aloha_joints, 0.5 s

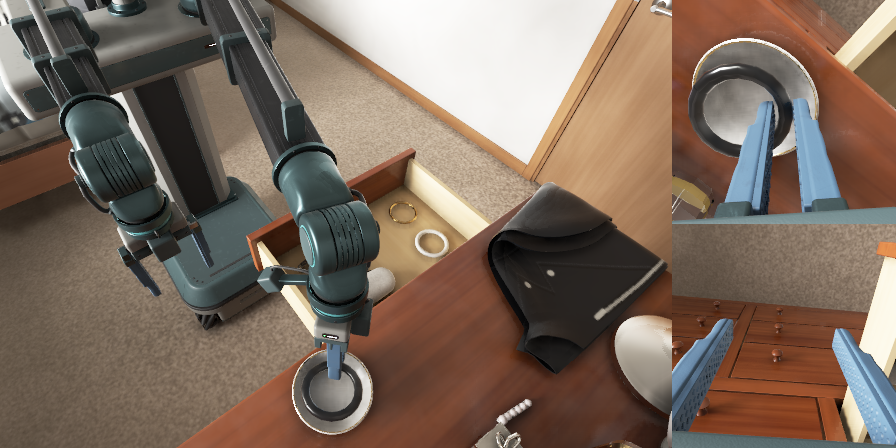R joints 2 96 96 0 -90 -2, 644 -191 195, 0 0 -100, 0 100 0, 80. L joints -15 212 238 4 -79 57, 911 -75 200, 16 -12 -98, -66 72 -19, 14. Torso joints 701. Camera 1051 -184 744, -49 37 -79, 60 80 1
[-0.258, 0.212, 0.238, 0.074, -1.383, 0.995, 0.18, 0.035, 0.096, 0.096, 0.000, -1.571, -0.035, 1.00, 0.701]

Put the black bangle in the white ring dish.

[-0.277, 0.229, 0.237, 0.003, -1.449, 1.017, 0.37, 0.036, 0.096, 0.096, 0.000, -1.571, -0.035, 1.00, 0.701]
